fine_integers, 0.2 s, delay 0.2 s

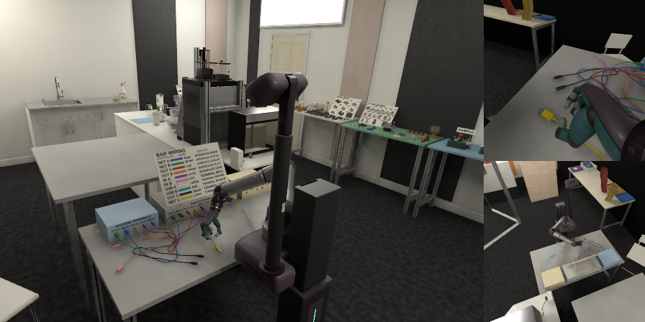R 385 101 38, -47 0 -88, 0 100 0, 10, tips 17 29 107, 18 65 108, 6 44 74, -10 40 66, -22 39 60. Base. Camera -656 796 901, 73 -59 -34, -62 -78 4
38509,10112,3848,26,-26512,-27,1030,1726,2903,10667,1783,6483,10780,638,4383,7372,-1029,3997,6629,-2158,3948,5955,0,0,0

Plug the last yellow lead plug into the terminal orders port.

36041,10168,2688,-1502,-26464,-408,1473,1726,2603,10667,1683,6783,10780,638,4388,7387,-1038,4021,6552,-2134,3950,5960,7,1,4
